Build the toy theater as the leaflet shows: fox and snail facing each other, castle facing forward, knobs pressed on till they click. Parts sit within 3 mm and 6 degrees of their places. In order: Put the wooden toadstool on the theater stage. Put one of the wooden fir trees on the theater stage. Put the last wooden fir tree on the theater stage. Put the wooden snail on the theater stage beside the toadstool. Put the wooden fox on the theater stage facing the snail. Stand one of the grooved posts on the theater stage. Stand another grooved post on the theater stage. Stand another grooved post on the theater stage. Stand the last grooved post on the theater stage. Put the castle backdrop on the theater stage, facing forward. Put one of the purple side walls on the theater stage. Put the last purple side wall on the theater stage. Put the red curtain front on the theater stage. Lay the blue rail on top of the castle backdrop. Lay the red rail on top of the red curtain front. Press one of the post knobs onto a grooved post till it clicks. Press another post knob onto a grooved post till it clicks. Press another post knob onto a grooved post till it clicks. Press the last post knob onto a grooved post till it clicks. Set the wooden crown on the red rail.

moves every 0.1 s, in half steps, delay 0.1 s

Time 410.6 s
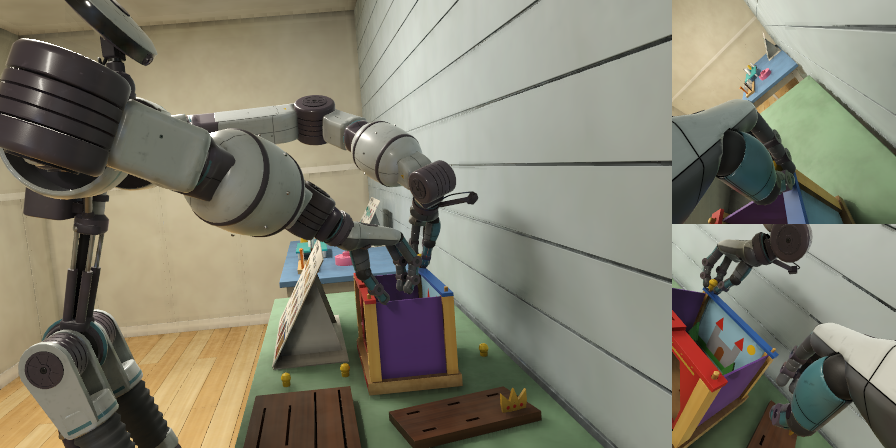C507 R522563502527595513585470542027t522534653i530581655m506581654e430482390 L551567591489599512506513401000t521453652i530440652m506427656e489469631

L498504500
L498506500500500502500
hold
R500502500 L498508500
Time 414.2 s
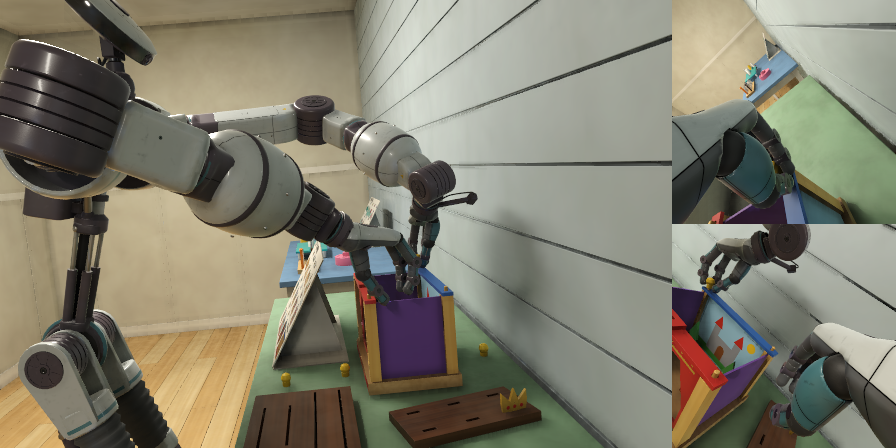C507 R522564502527595513585469542027t522534653i530581655m506581654e430482390 L551568592488599512506513401005t519455651i530441651m505419658e488469632

Li500497500
Lm500501500
Lt502504502i500494502m500506498
L500502500t503502501i500492503m500508496
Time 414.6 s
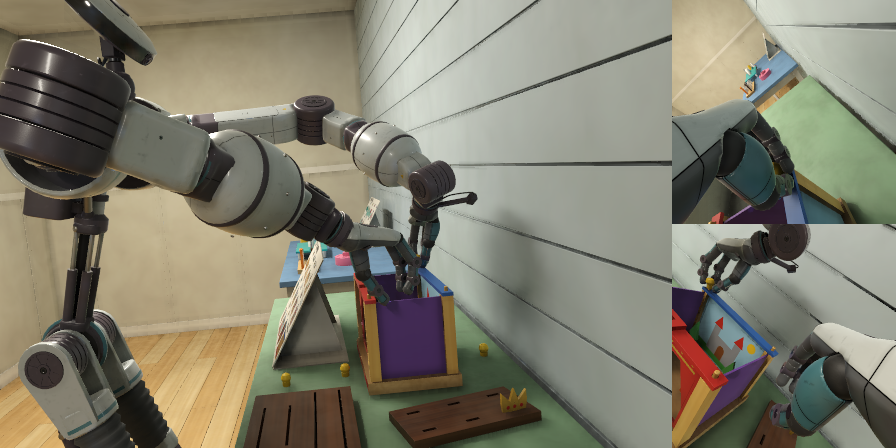C507 R522564502527595513585470542027t522534653i530581655m506581654e430482390 L551568592488599512506513401008t519456651i530438651m506418657e488469632

Lt502499501i500495503m500507497
L502502498t501497500i500499501
L504502496t501495499i500502499
L504502496t501494499i500504499m500504499
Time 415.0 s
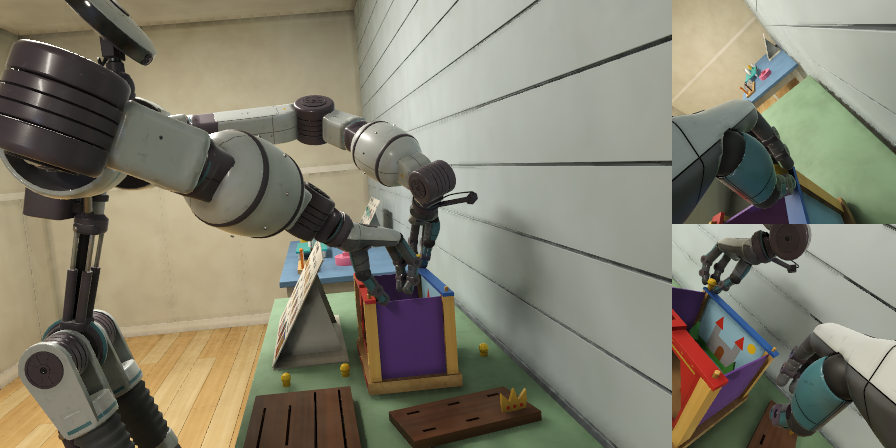C507 R522564502527595513585470542027t522534653i530581655m506581654e430482390 L551567592488599512506513401008t521457652i530432654m505424655e488469632

L504500496t500497499i500502499
Lt500499500i500500501m500502499
Lt499501501
Lt499501501i500498501m501501500
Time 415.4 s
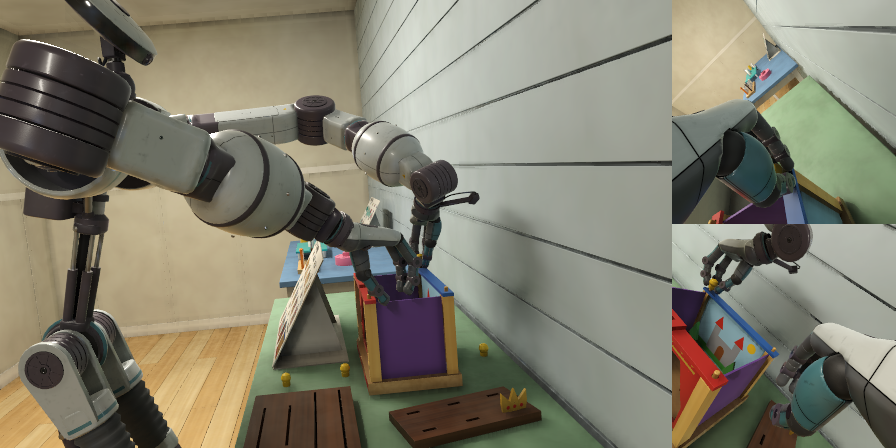C507 R522564502527595513585470542027t522534653i530581655m506581654e430482390 L552567591488599512506513401007t522456652i530433654m505425654e489469631

Lt499501500
L500502498t500502500
Li500499500
hold
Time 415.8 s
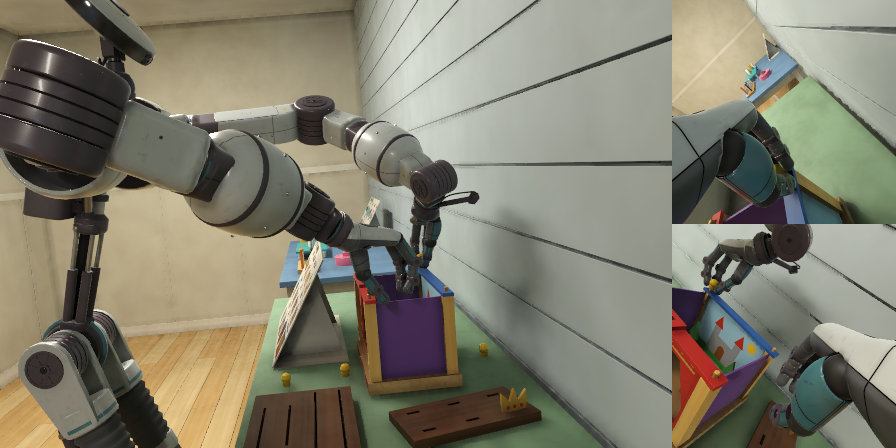C507 R522564502527595513585470542027t522534653i530581655m506581654e430482390 L552567591488599512506513401009t521457652i530431654m506425655e489469631

hold
L500504498
hold
Lt500502500
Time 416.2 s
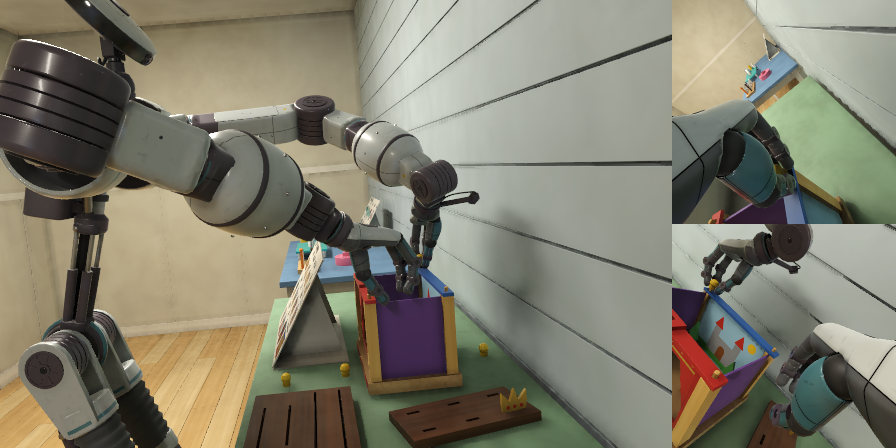C507 R522564502527595513585470542027t522534653i530581655m506581654e430482390 L552567591488599512506513401009t521457652i530431654m506425655e489469630

hold
Lt500502501
Lt500501501
L500502502m500501500
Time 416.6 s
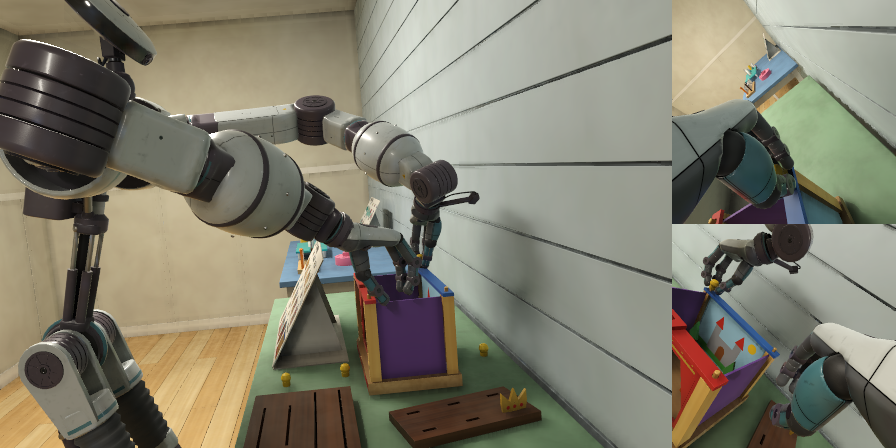C507 R522564502527595513585470542027t522534653i530581655m506581654e430482390 L552567591488599512506513401009t521457652i530431654m506425655e489469630

L498500502t500501500m500499500
L496496502498500498500i500499500
L494492500496500494500t500502500i500498500m500498500
L494488502492500492500i500498500
